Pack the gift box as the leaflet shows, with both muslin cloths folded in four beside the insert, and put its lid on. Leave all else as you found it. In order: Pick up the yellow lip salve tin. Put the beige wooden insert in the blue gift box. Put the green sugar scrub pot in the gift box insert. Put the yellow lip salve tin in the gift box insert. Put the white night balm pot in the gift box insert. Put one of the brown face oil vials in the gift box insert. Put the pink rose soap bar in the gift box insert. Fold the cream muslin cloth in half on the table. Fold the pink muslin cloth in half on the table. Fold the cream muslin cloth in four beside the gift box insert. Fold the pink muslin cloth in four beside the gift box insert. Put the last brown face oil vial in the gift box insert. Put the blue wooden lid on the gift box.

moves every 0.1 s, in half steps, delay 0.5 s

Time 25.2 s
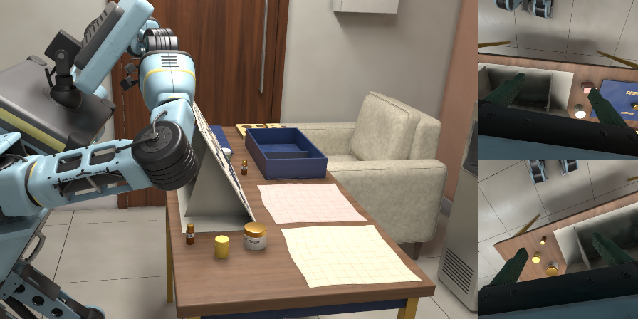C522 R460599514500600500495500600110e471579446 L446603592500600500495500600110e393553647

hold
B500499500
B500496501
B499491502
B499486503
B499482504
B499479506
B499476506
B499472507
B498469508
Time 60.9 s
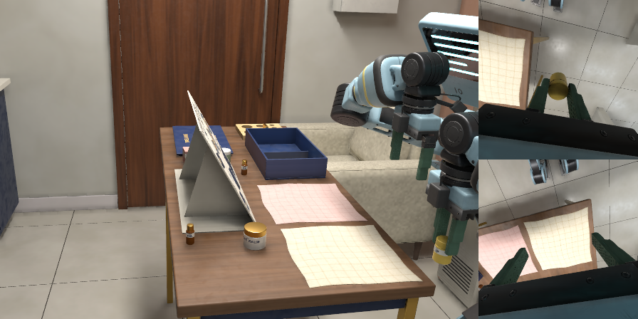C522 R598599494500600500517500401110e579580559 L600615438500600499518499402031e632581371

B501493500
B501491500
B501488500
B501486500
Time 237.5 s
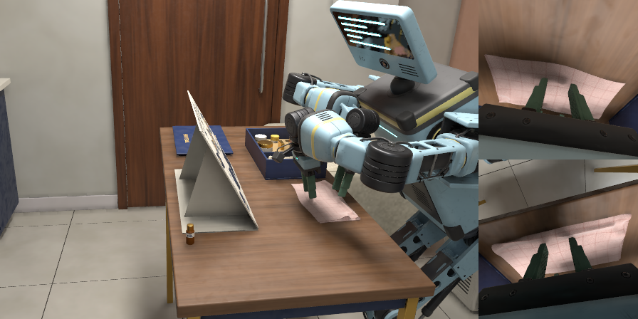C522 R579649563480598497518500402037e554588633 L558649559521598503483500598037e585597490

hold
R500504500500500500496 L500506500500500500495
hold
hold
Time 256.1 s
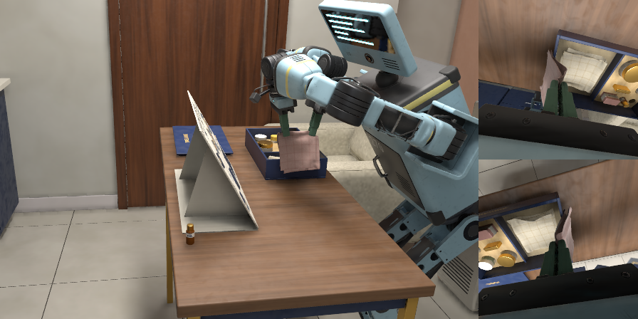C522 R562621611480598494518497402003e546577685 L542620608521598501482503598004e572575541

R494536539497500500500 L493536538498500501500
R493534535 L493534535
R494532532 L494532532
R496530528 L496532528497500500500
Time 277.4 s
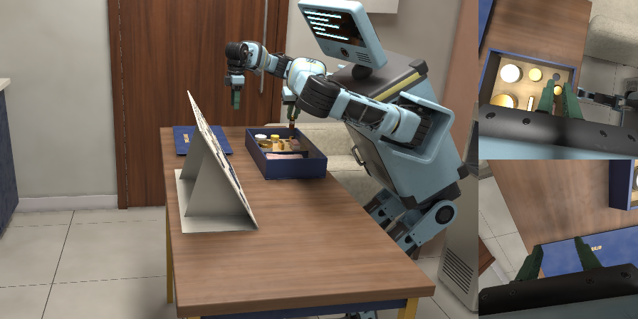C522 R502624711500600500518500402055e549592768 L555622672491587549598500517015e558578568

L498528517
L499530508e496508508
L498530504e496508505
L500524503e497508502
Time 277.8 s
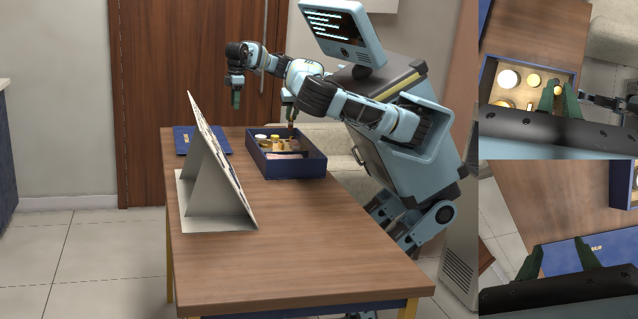C522 R502624712500600500518500402055e549592768 L553624677491587549598500517015e556579573

L501520502
L502516499
L502510499
L500506500
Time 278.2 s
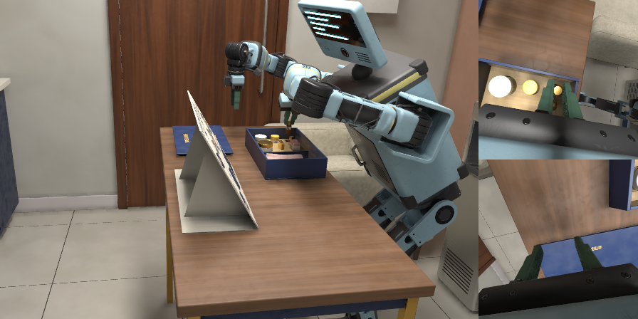C522 R502624711500600500518500402055e549591768 L553631680491587549598500517014e555581576

hold
hold
hold
L502502499
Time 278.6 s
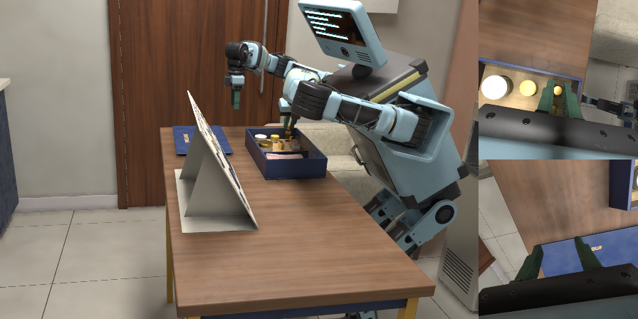C522 R502624711500600500518500402055e549591768 L553634680491587549598500517014e555583576

L502504499
L500506500
L500508500
L500508500
L500506500
L500506500
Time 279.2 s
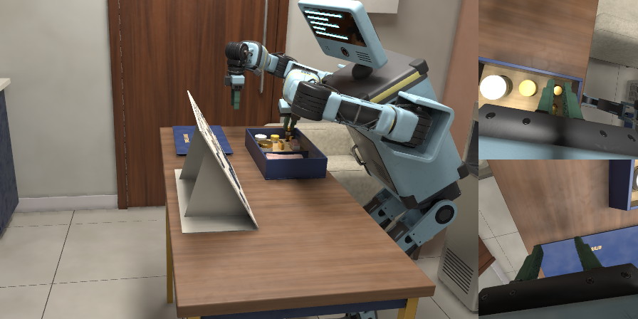C522 R502624712500600500518500402055e549591768 L553635680491587549598500517014e555583576

L501506502
hold
hold
hold
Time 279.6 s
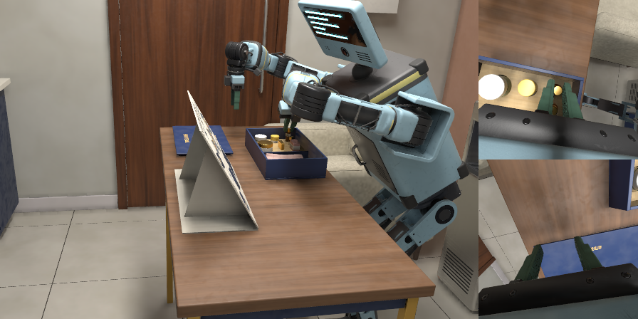C522 R502624712500600500518500402055e549591768 L553637680491587549598500517014e554584576

L499504498
L499510498
L500512500
L500512500
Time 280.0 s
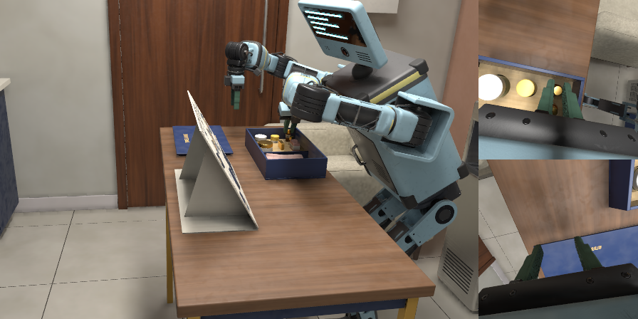C522 R502624712500600500518500402055e549591768 L553637680491587549598500517014e554584576

L500512500
L500510500
L501508502
L500506500
L500506500
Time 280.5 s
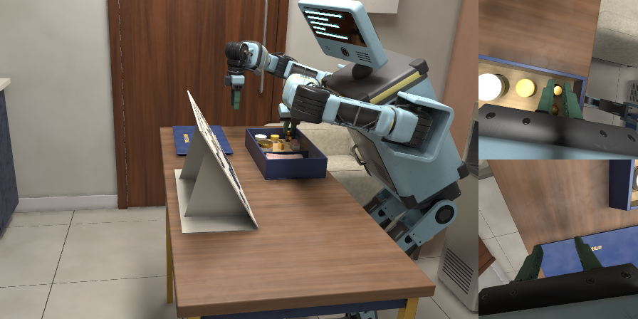C522 R502624712500600500518500402055e549591768 L553640680491587549598500517014e554585576

hold
hold
L500504500499500498515
L500504500500500500514
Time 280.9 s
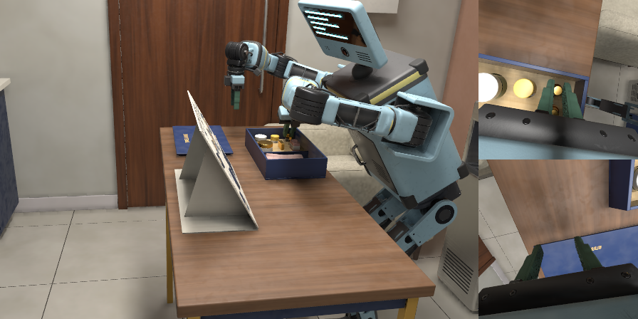C522 R502624711500600500518500402055e549591768 L553641680491587549598500517014e554586576

L500502500
hold
hold
hold
hold
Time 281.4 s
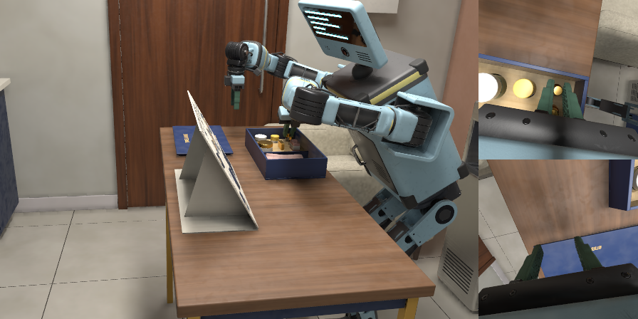C522 R502624712500600500518500402055e549591768 L553642680491587549598500517029e554587576

hold
R487502490 L500494497
R472502476 L501486494
R461504464 L501480492
R455506459 L502476489
R451506457 L501470482
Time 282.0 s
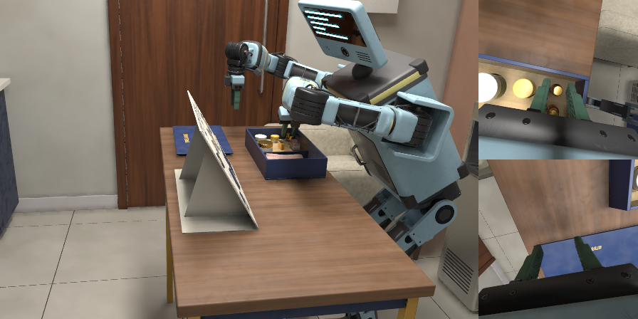C522 R502624712500600500518500402055e549591768 L553641680491586549598500517028e554586576

R448506454 L501462477
R448506454 L500458470e513478470
R449508458501500502503 L499458466499500498503e515476466
R453512463 L497458462
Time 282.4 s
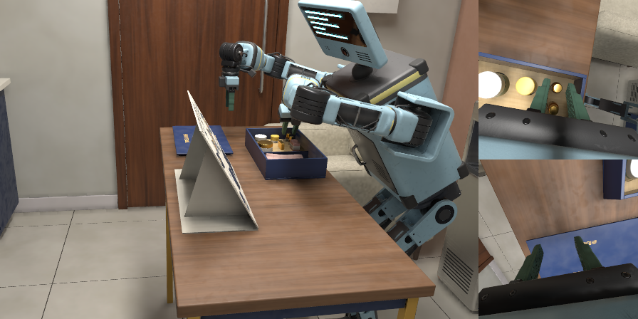C522 R494625705501600500518500402055e543591760 L554638678491586549598500517028e554585574

R455518466500500500497 L493462458500500500505
R457520469 L490466453
R459520471500500503495 L485470449500500500503
R463520477 L485474454
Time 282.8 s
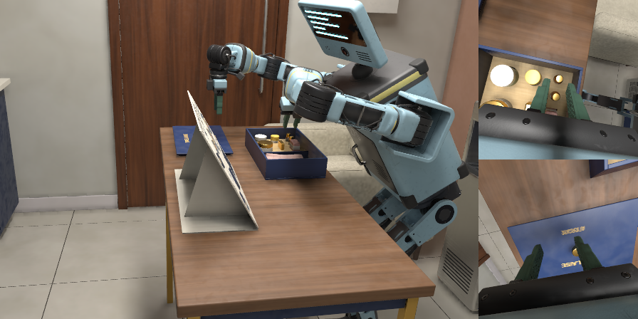C522 R483626695501600500518500402055e537590747 L554629672491587549598500517032e557580568

R471518481 L489478461
R483512490500500500500 L495488479
hold
L500500500
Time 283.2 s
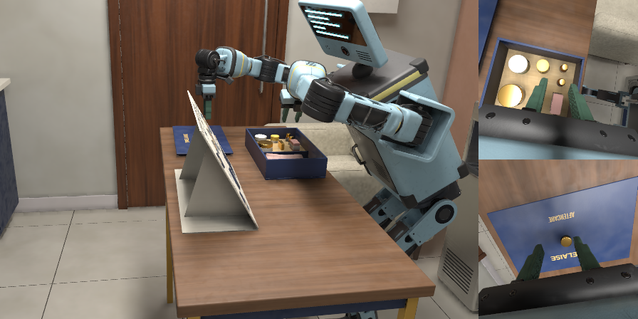C522 R473631688500600500518500402050e532591735 L551620661491586549598500518040e561579558

hold
hold
hold
hold
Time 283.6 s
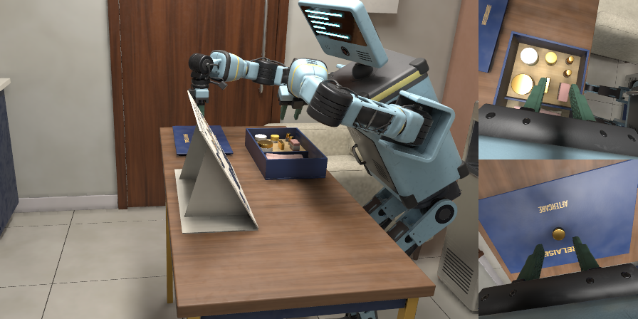C522 R470633686500600500518500402050e531592730 L550618657491587549598500517040e563579553

L500500500
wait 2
R502506499500500500503 L502502476
R502514499500500500497 L506502451
R502518499 L506500428e538510434
R502520499 L508500414
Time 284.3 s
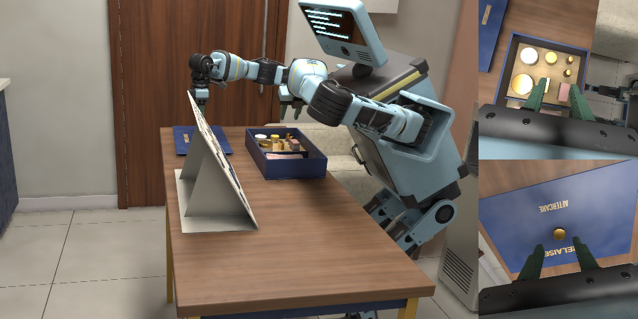C522 R470633686500600500518500402050e531592730 L550618657491587549598500517040e563579553

R502524499500502500500 L509500408
R502528499500502500496 L510500410
R502528499 L509502408
R502526499 L509504408499500498503
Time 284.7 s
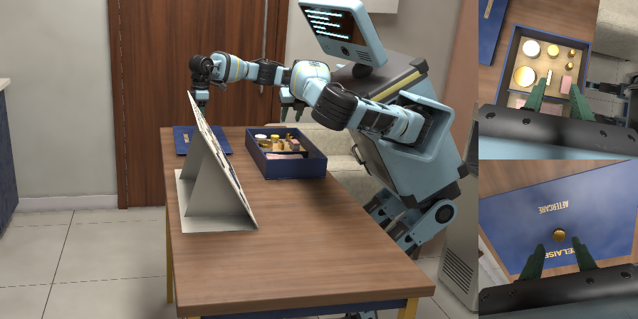C522 R470636686500600500518500402047e531593731 L551618645491586549598500518040e568581545

R502522499 L512506409e574520442
R502518499 L515508409e581520445
R502514499 L516512411e583522451
R500510500 L515512409500500500505
